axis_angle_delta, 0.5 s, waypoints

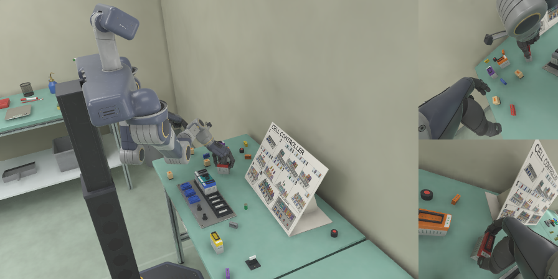R 455 150 48, 0 1 -100, 76 -65 0, 50, tips 15 13 124, 24 78 125, 6 79 125, -10 40 58, -21 40 53. L 308 383 151, 0 0 -100, -100 8 0, 74, tips 15 -2 124, 24 -91 125, 6 -91 125, -10 -40 66, -21 -40 59. Base. Camera -68 -1171 986, 29 82 -49, 92 -38 -9

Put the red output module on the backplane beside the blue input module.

right position: -2.7 -3.4 6.2; rotation: 0.00 0.01 1.00 9.2; gripper: 3.6; thumb: 0.2 2.8 -0.6; index: -0.1 -1.4 -0.2; middle: -0.1 -1.3 -0.3; ring: -0.1 0.3 -0.2; little: 0.0 0.1 -0.1
left position: 0.0 0.0 0.0; gripper: 7.4; thumb: 0.0 0.1 0.0; index: 0.0 0.0 0.0; middle: 0.0 0.0 0.0; ring: 0.0 0.0 -0.1; little: 0.0 0.0 0.0
